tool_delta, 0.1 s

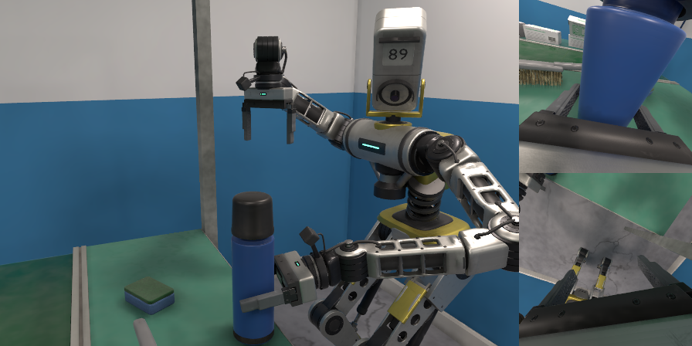R 21 160 1018, 0 100 0, -87 0 50, 110. L -32 384 672, -97 17 -19, -19 0 98, 88. Camera 476, 0 24 97, 100 1 0

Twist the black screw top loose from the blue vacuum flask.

R500500500 L498501500500500500522
